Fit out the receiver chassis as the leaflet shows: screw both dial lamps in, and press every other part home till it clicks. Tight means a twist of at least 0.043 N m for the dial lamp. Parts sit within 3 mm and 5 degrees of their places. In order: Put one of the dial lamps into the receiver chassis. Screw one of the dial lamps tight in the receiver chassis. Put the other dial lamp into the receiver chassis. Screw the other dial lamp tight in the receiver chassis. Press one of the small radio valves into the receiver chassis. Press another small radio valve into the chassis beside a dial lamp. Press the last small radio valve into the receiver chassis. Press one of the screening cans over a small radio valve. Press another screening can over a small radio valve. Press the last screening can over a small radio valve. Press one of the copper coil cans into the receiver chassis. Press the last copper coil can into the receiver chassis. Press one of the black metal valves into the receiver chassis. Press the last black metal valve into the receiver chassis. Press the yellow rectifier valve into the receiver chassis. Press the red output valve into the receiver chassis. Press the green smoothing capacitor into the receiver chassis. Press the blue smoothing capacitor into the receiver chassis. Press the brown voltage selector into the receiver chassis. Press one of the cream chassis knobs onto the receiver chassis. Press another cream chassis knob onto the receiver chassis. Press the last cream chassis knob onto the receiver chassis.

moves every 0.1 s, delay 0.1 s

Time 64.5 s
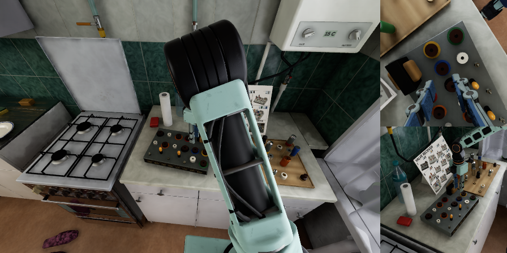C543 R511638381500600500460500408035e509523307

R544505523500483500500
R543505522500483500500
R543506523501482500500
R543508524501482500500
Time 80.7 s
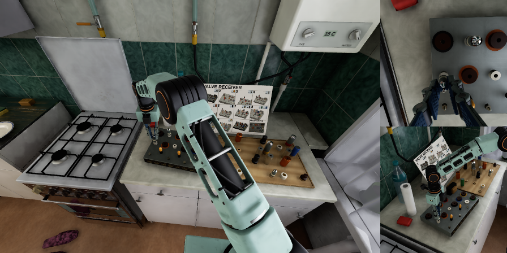C543 R452650391500600500600500501018e496547322

R500506501
R500506501
R500506501
R500508501
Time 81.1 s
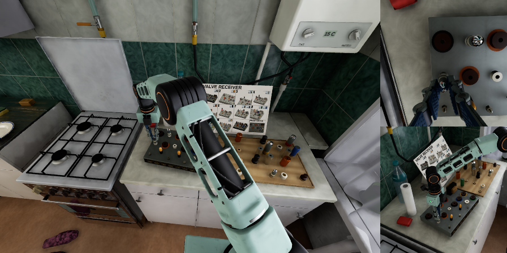C543 R452652391500600499600500501018e495548323

R500510501
R500511501
R500512501
R500512501
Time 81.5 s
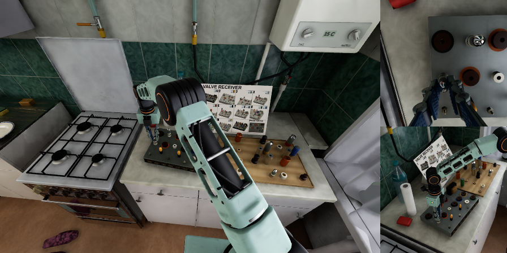C543 R452653391500600499600500501018e495549324

R500514501
R499502501
hold
R500502501
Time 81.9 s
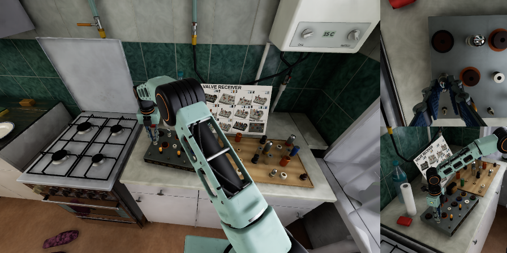C543 R452653391500600499600500501018e495549323

hold
hold
hold
R500500500
hold
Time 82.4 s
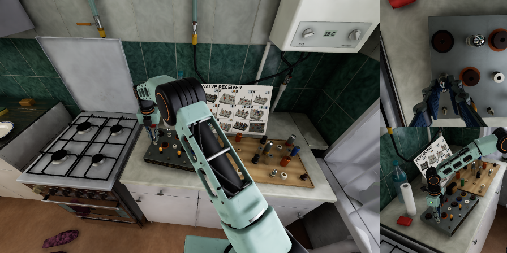C543 R452653391500600499600500501018e495548323

hold
hold
R500500501500500500514
R500500501500500500511
hold
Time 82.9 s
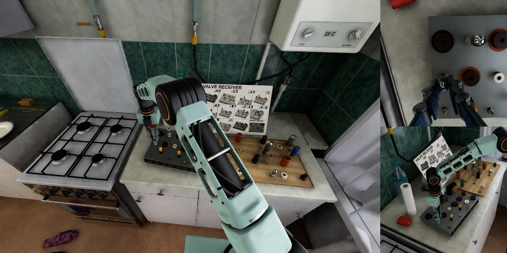C543 R452653391500600500600500501019e495548323

hold
hold
hold
R500490499
R501478499
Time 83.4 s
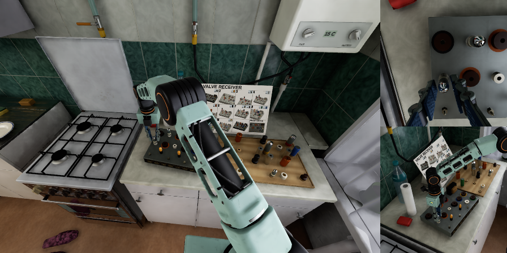C543 R452653391500600500600500501029e495548323

R505466498
R513462496500499500506
R530468492
R547480487
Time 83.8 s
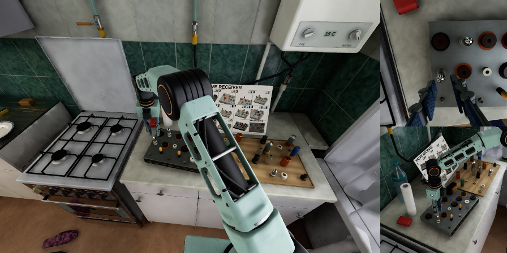C543 R456638389499600500600501502034e501537318

R556491484
R558498483
R557502482
R556504482
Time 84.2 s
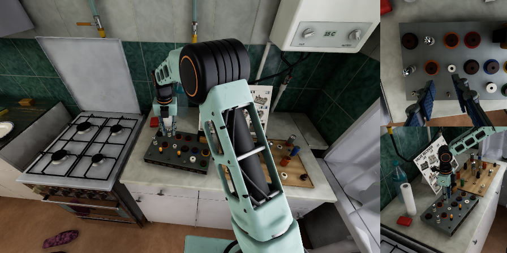C543 R477635383499600500600501502035e511526312

R558505481
R559506482
R558507482
R558507482
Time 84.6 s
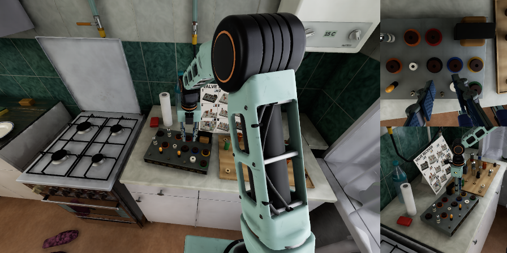C543 R506637374499600500600501502035e525516304

R557506482
R557505482
R558505483
R558504483
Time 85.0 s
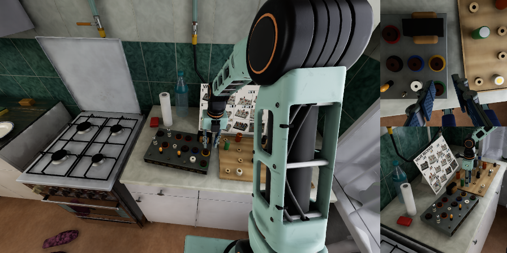C543 R531640366499600500600501502035e535512299

R558504482500499499500
R558505482
R558506484
R558506486
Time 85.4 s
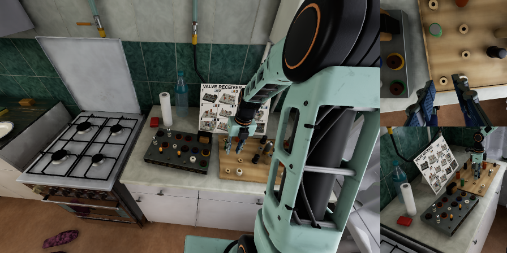C543 R556642359499600501600501503035e545511297

R559507485
R559507483
R558506483
R555506483
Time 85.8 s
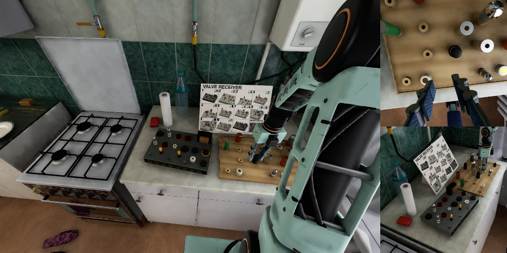C543 R582645352499600500600501503035e555513297

R545509486
R533512489
R519513494
R509512497
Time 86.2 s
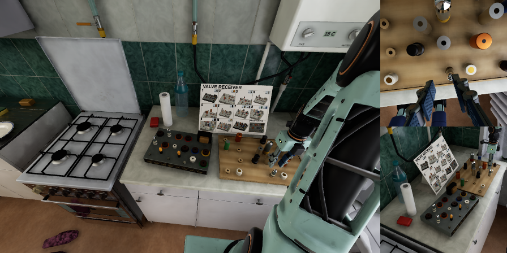C543 R599649346499600500600501503035e562516297

hold
R500502500
hold
hold
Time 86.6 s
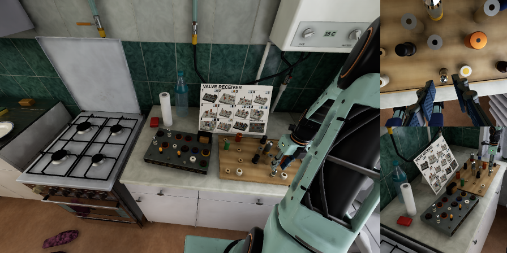C543 R601652346500600500600500503035e564517299

R500509500
R500518499
R500522499
R500521500
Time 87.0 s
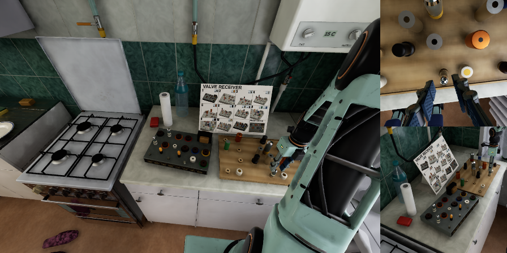C543 R601657345500600500600500503035e567520302

R500515500
R500509500
hold
R500501500
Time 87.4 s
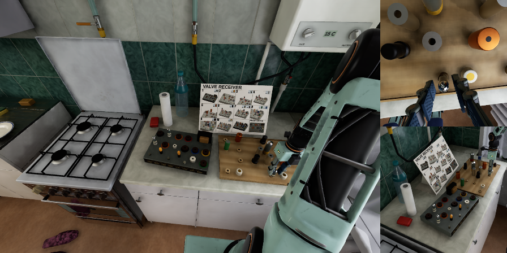C543 R601663345500600500600500503035e568522304

R500500500500500500465
hold
R500500500
hold
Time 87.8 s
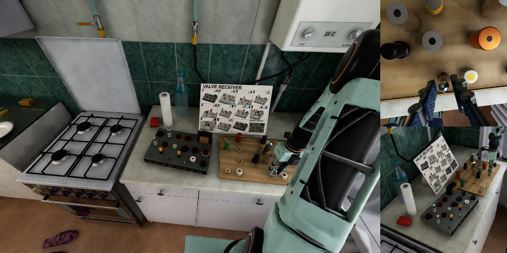C543 R601663345500600500600500503018e568522304

hold
hold
hold
hold
R501491500
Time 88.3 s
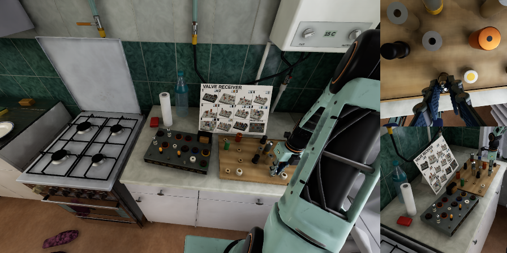C543 R601663345500600500600500503018e568522304

R499481500
R488474503
R476473508
R463479513
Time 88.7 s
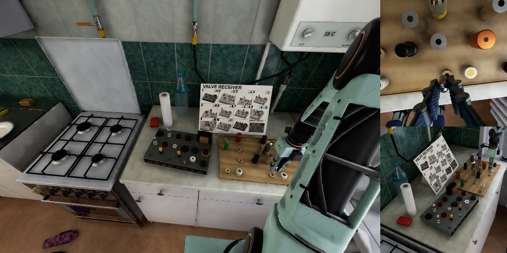C543 R598654347500600501600500503018e565519301

R453486516
R448493517
R447497518
R446498517500499501500
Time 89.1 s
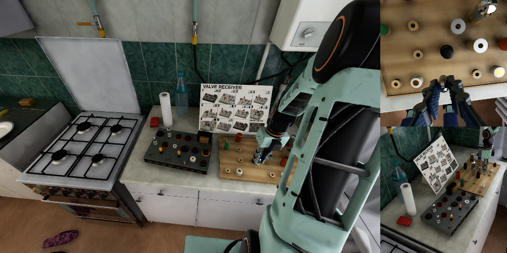C543 R575649354501600500600499503018e551514300

R445497517
R444496516
R443496516500500500500
R444497516
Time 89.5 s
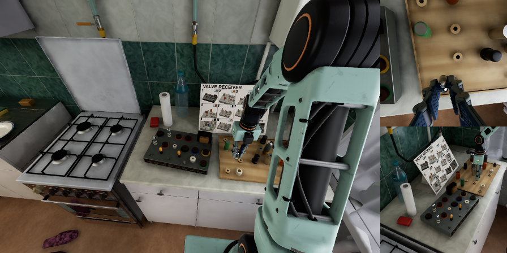C543 R553647361500600500600500504018e543514301

R445497516
R445498516
R446498517
R446498518
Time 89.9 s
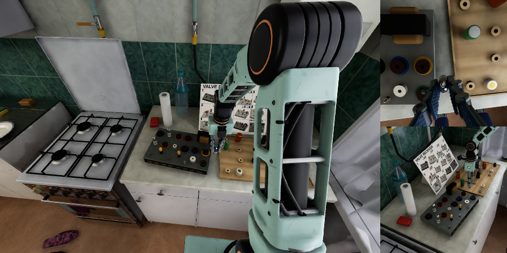C543 R526646369501600500600499503018e531516305

R447499518500499501500
R446498517
R445498517
R445499517
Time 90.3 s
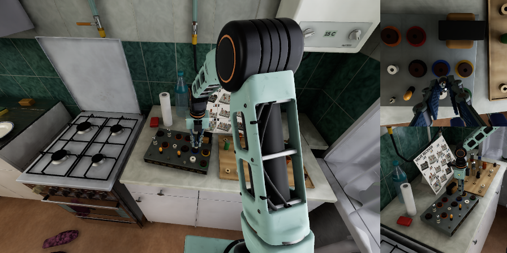C543 R505645375500600499600500504018e523520309

R446500517
R454503515
R466506511
R480509507
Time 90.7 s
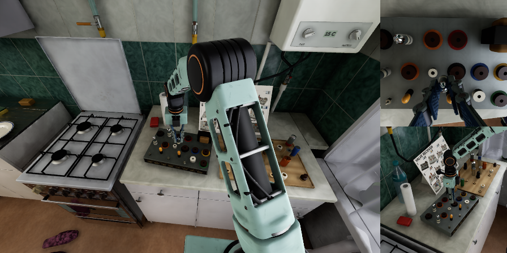C543 R482647383501600499600500504018e511529315

R490510504
hold
hold
hold
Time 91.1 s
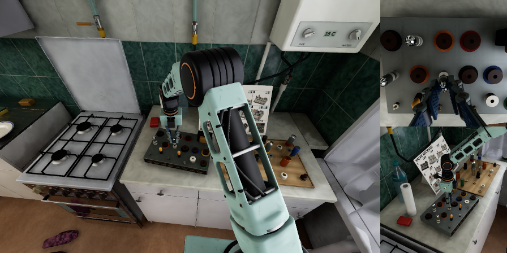C543 R480649384500600500600500504018e509531317

R500500500
hold
R500502500
R501503501
R501504501
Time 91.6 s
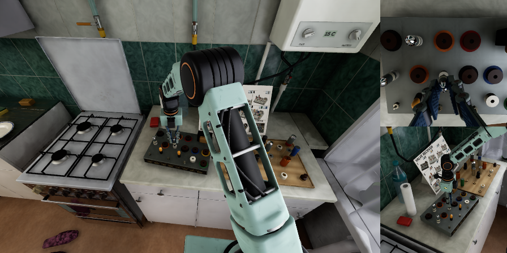C543 R480650384500600500600500504018e509531317

R500505501
R500506500
R500506500
R501506500
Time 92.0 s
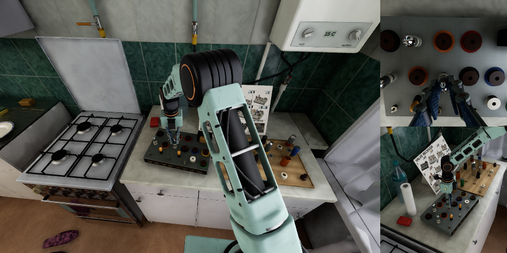C543 R480652384500600500600500504018e509532318

R500508500
R500509500
R500510500
R500512500
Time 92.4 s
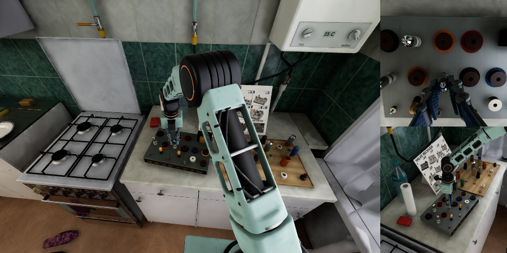C543 R480653385500600500600500504018e509533319

R501511500
R501513500
R499501501
R500501501
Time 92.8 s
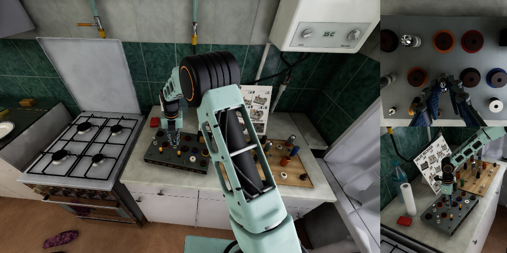C543 R479654385500600500600500504018e508533319

hold
hold
hold
hold
R500502500500500500515
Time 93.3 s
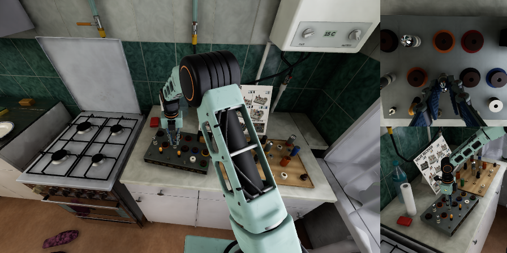C543 R480654384500600500600500504018e509533319

R501502500500500500511
hold
R500499500
hold
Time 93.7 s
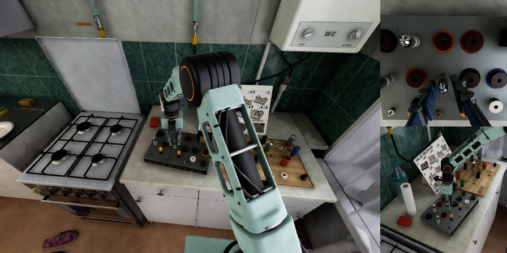C543 R480654384500600500600500504029e509533319

hold
hold
R500488499
R500475499
R502464500500501500500
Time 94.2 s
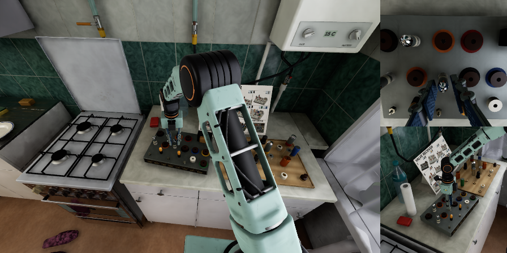C544 R480652384500600500600500504029e509532317

R508459501500503500515
R526463499500504500500
R543472496500505500500
R555486495500506500500
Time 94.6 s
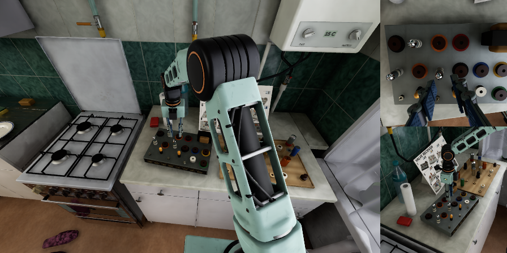C543 R488634384500600500600500500040e517522309

R559499494499506500500
R560507494499506499500
R562509496500506499500
R563509496500506500500
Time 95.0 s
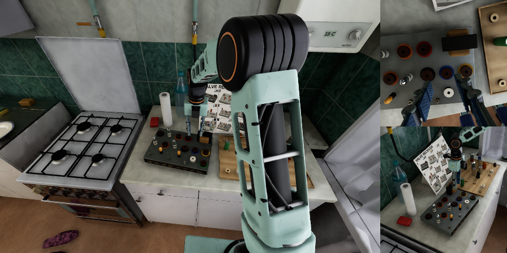C543 R510633381500600500600500492044e524518307

R564509496499506500500
R563509497499506499500
R560510498500506499500
R559509498500506500500
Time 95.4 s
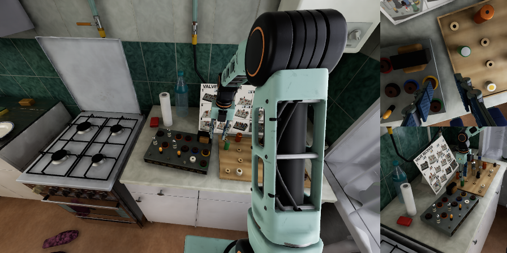C543 R538637380500600500598500483044e534518307

R560508498500506500500
R560508498500506499500
R559509496500506499500
R560508496500506499500
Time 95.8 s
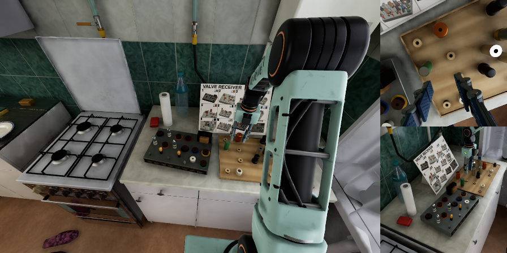C543 R564641379500600500596500474044e545520310

R558507496500506500500
R547509496501506500500
R533513496501505499500
R517514497500504499500
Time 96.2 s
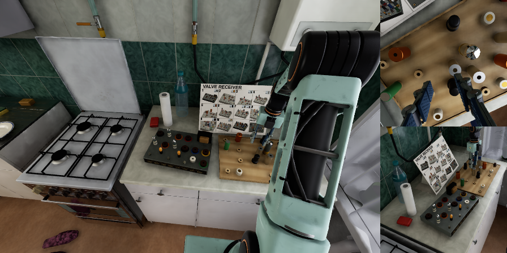C543 R588645377499600500594501465044e555524313

R507512499500504499500
R502507500
hold
R500500500
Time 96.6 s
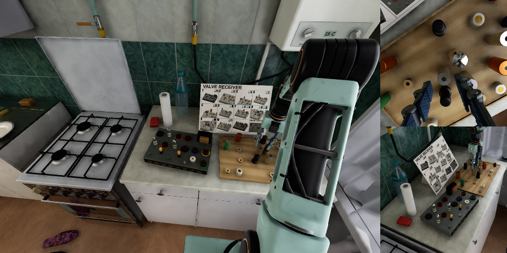C543 R593650376500600500592500460044e558527315

hold
hold
R500496500500504500500
R500492500500508500500
R500491500500512500500
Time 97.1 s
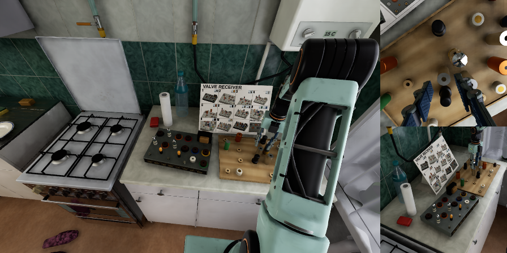C543 R593649376500600500591500458044e558527315

R500493500500516500500
R500493500500517500500
R500493501500517500500
R501498500500517500500
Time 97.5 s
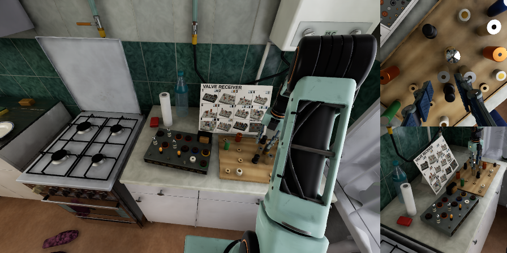C543 R593646376500600500579500439044e555526314

R500504500500517500500
R500507500500517500500
R500507500500517500500
R500508500500516500500
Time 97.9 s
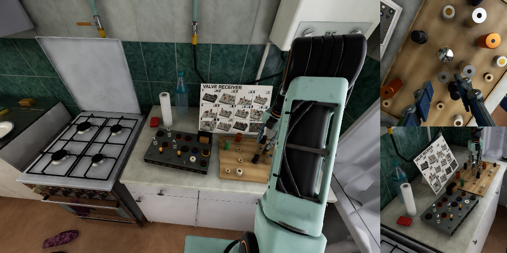C543 R593647376500600500558500419044e553527316

R500509500500516500500
R500508500500517500500
R501508500500517500500
R500508500500517500500
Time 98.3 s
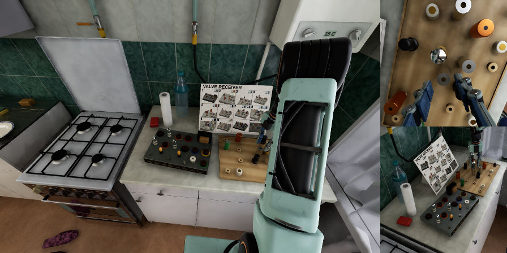C543 R593650376500600500539500408044e552528318

R501508500500516500500
R500507500500514500500
R500507500500510500500
R500508500500505500500
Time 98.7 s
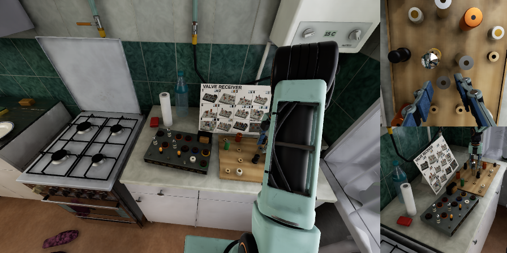C543 R593654376500600500514500401044e551531321

R500508500
R501508500
R501508500
R500507500
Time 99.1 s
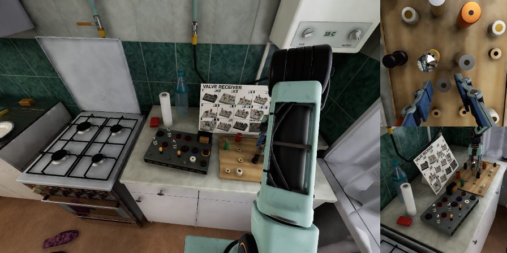C543 R594657376500600500511500401044e551533322

R499507500
R499507500
R500506500
R500504500
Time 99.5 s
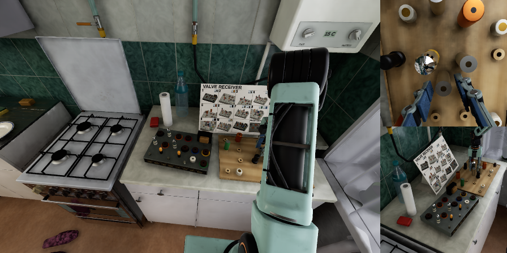C543 R593660376500600500511500401044e552534323

hold
hold
R500500500500500500476
hold
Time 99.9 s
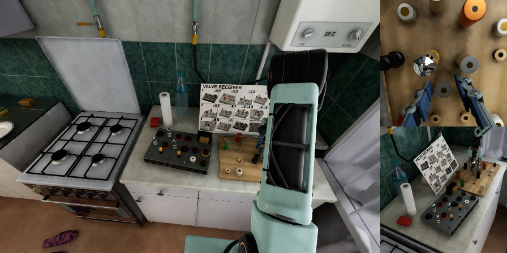C543 R593661376500600500511500401044e552534324

hold
hold
hold
hold
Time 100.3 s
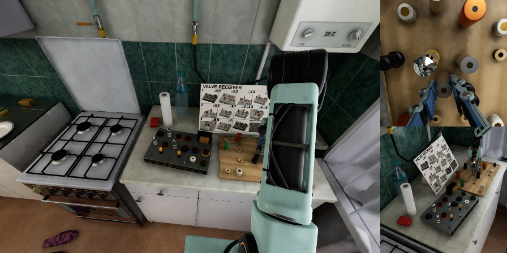C543 R593661376500600500511500401026e552534324

R500500500500500500492
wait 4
R500489500
R499478500
R498468500500498500500
R495461501500495500500
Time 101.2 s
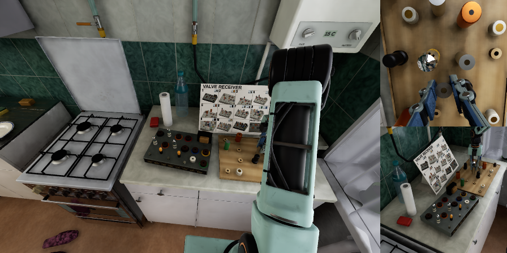C543 R593653376500600500513500401026e550530320

R484456505500491500500
R471456508500489500500
R456467512499488500500
R446481513499489500500
